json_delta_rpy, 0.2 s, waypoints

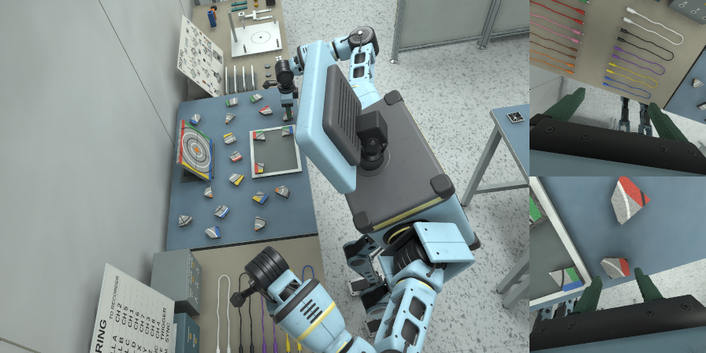R 213 -617 907, 0 0 -100, -24 -97 0, 57. L 418 271 1172, -1 0 -100, 0 -100 0, 110. Base. Camera 372 616 2158, 1 -59 -80, -97 19 -15

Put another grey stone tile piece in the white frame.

{"right": {"position": {"x": 1.0, "y": 0.1, "z": -17.0}, "rotation": {"roll": -0.1, "pitch": 0.0, "yaw": 0.0}}, "left": {"position": {"x": 0.1, "y": -0.2, "z": 0.0}}}
